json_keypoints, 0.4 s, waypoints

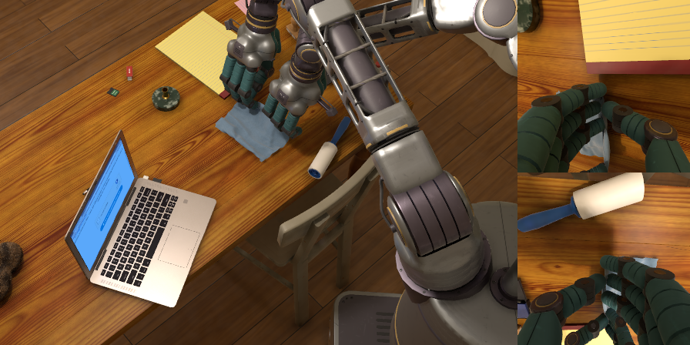R 577 449 75, 9 10 -99, -75 66 0, 0, tips 0 -11 230, 37 6 232, 0 15 235, -37 7 232. L 681 575 44, -23 12 -97, 71 -66 -25, 0, tips 0 11 230, 37 -7 232, 0 -16 235, -37 -8 233. Camera -635 497 1679, 54 2 -84, 6 -100 2
{"right": {"points": [565.9, 436.5, 193.5, 584.4, 442.3, 74.6, 569.4, 455.6, 74.6], "thumb": [0.0, -10.9, 229.5], "index": [36.8, 6.1, 232.1], "middle": [0.0, 15.4, 235.2], "ring": [-36.8, 6.9, 232.3]}, "left": {"points": [708.6, 560.1, 159.9, 688.1, 568.2, 41.6, 674.0, 581.4, 46.6], "thumb": [0.0, 11.1, 229.6], "index": [36.8, -7.4, 232.1], "middle": [0.0, -16.3, 235.1], "ring": [-36.8, -8.5, 232.7]}}

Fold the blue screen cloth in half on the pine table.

{"right": {"points": [548.4, 450.9, 185.4, 566.7, 456.0, 66.5, 551.4, 469.6, 66.5], "thumb": [0.0, -4.0, 226.5], "index": [36.9, 6.9, 232.2], "middle": [0.0, 6.3, 231.9], "ring": [-36.9, 7.5, 232.2]}, "left": {"points": [703.8, 560.2, 156.1, 676.3, 575.5, 39.9, 662.6, 588.5, 46.5], "thumb": [0.0, 4.2, 226.5], "index": [36.9, -9.1, 232.2], "middle": [0.0, -7.7, 232.0], "ring": [-36.9, -7.5, 232.4]}}
